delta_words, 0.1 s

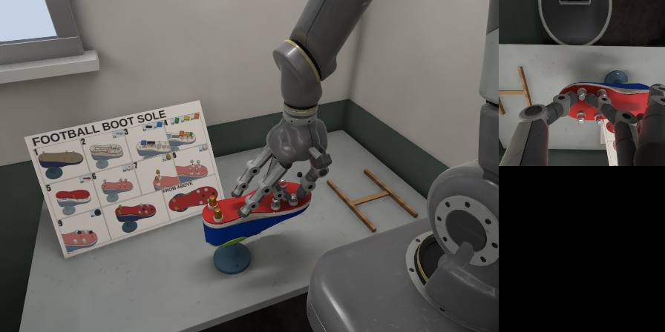R 84 462 541, 0 100 1, -95 0 -32, 13, tips 0 -21 176, 30 118 163, 0 16 177, -30 114 165. Base. Camera 656, -1 59 81, 100 2 0

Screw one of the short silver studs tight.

R down 1 near 3 ccw 25 open 2t500501500i500501500m500502501r500503498 B500500500
